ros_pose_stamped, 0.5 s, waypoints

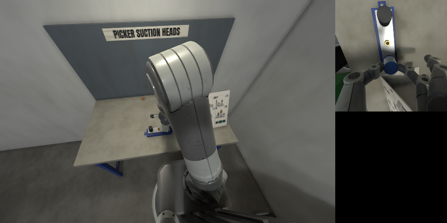R 457 103 100, 11 -2 -99, 99 -13 11, 31, tips 0 -29 175, 30 95 176, 0 25 177, -30 99 175. Base. Head -7 52. Camera 15 148 818, 62 -8 -78, -12 -99 0
pose: {position: {x: 0.4566, y: 0.1034, z: 0.0998}, orientation: {x: 0.749, y: 0.660, z: 0.037, w: 0.043}}
gripper: {position: 0.0307}
thumb: {thumb_x: 0.0000, thumb_y: -0.0291, thumb_z: 0.1753}
index: {index_x: 0.0303, index_y: 0.0949, index_z: 0.1760}
middle: {middle_x: 0.0000, middle_y: 0.0249, middle_z: 0.1770}
ring: {ring_x: -0.0303, ring_y: 0.0986, ring_z: 0.1751}
base: {forward: 0.0000, left: 0.0000, turn_left: 0.000}
head: {pan: -0.121, tilt: 0.899}

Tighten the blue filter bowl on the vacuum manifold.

pose: {position: {x: 0.4577, y: 0.1040, z: 0.0995}, orientation: {x: 0.770, y: 0.635, z: 0.037, w: 0.044}}
gripper: {position: 0.0344}
thumb: {thumb_x: 0.0000, thumb_y: -0.0316, thumb_z: 0.1754}
index: {index_x: 0.0303, index_y: 0.0947, index_z: 0.1760}
middle: {middle_x: 0.0000, middle_y: 0.0274, middle_z: 0.1775}
ring: {ring_x: -0.0303, ring_y: 0.0991, ring_z: 0.1752}
